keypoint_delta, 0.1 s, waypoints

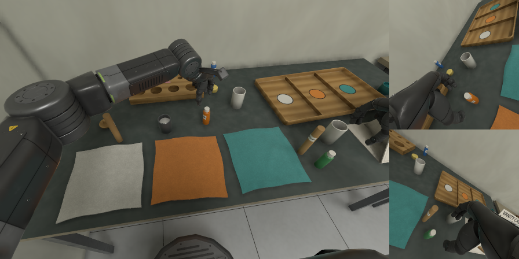R 468 377 308, 0 100 0, 9 0 100, 58, tips 15 11 125, 24 84 125, 7 83 125, -10 40 67, -22 39 60. L 35 427 509, 0 100 0, -46 0 -89, 58, tips 15 -10 124, 24 -83 125, 6 -84 125, -10 -40 66, -21 -39 60. Base. Head -9 49. Camera 588, 0 77 63, 100 0 0

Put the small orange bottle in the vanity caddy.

R493554505488500497511500503t500500500i500500500m499500500r500500499l500500500 L513520511500501498500500507t500500500i500500500m500500500r500500499l500499500 B500501500 E499500
